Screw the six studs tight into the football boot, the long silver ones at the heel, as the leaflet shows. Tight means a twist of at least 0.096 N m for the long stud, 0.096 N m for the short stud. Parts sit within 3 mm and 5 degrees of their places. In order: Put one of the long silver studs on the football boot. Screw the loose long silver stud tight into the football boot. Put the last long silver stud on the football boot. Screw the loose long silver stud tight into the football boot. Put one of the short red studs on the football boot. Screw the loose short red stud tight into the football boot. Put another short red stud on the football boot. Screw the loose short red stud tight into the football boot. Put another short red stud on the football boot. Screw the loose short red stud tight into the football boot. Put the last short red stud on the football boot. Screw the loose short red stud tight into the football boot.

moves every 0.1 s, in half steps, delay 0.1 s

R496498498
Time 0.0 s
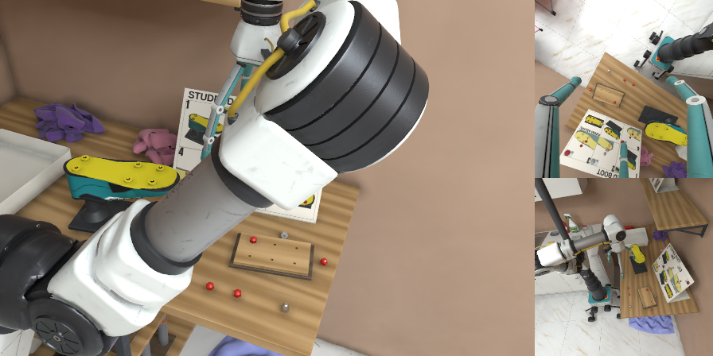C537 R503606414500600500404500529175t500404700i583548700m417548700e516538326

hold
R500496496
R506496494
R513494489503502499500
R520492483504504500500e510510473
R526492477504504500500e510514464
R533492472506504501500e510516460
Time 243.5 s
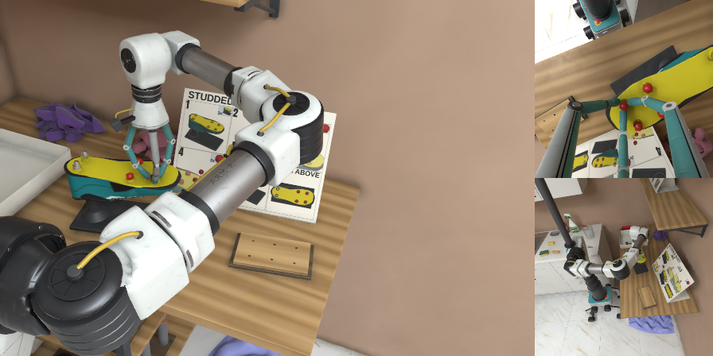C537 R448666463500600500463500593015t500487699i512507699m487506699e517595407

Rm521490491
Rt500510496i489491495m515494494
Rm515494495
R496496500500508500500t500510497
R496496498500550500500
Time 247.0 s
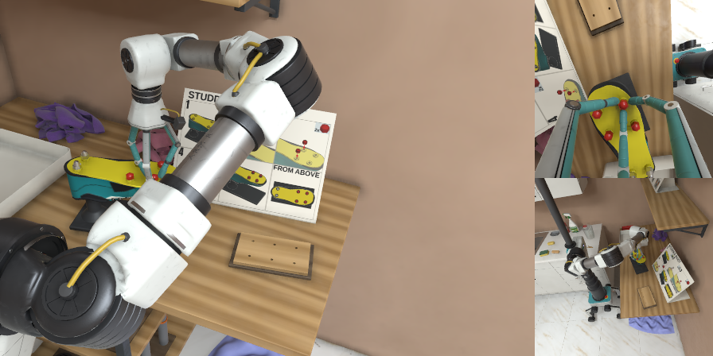C537 R448666463500600500429500430023t500482699i515509699m484508699e511574403

R498498499501334498500m498502500
R498498499501334498500m499501500e516538508
R498498499501334498500i501500500e514534507
R498498499500334500500e512534507
R498498499500334500500e512536507
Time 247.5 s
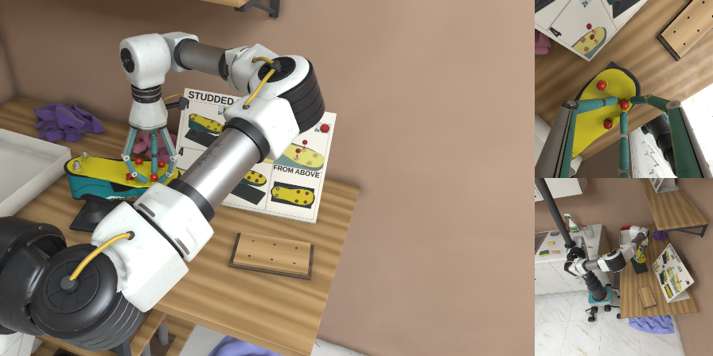C537 R448666463500600500532500405029t500479699i518510699m482510699e513581404

R498500499500334500500e513534505
R499498497500334500500
R496496498500334500500
R497498496500334500500
R498498499500334500500e509530505
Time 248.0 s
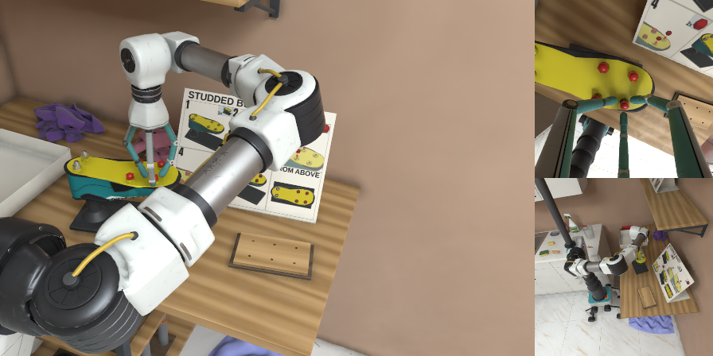C537 R448666463500600500597500476029t500479699i518510699m482510699e515586405

R498498499500334500500e507526504
R496498498500334500500e507524504
R496498498500334500500e507524504
R496498498500334500500e506524506
R498498499500334500500t500502500i498500500m503499500e505524503
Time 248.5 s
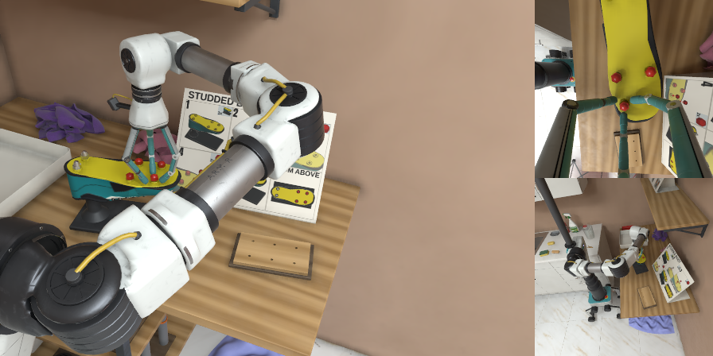C537 R448666463500600500564500577029t500479699i518510699m482510699e516591406

R498498499500334500500t500504500i496498500m504498500e504526505
R498498499500342500500t500504500m504498500e505524503
R496498498500382500500t500504500i497498500m504498500e504516502
Rt500504500i497498500m504498500e502508501
Rt500504500i497498500m501500500
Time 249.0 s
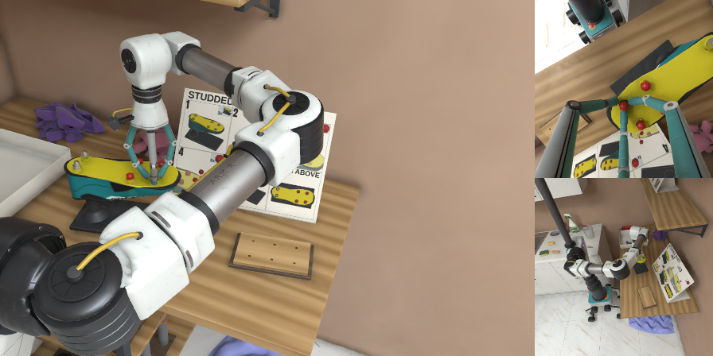C537 R448666463500600500466500594018t500485699i513508699m486508700e517595407

R496496498500490500500t500502499m504498498
Rt500507498i492495497m511494496
Rt500511496i487492495m517491494
Rm516491494
R496496498500508500500i487493495m515492494
R496498498500550500500
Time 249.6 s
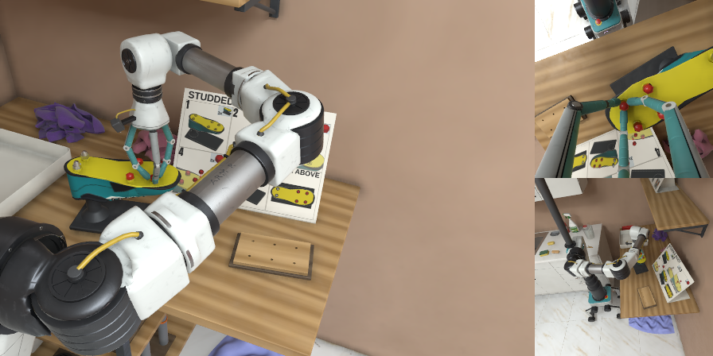C537 R448666463500600500462500592015t500487699i512507699m488507699e517595407

R496498498501598498500
R496496498501638498500
R496496500501656498500e499484497
R496498498500662500500i486494494m515490493
R496498498500666500500t500512496i483493493m517488493e499476493
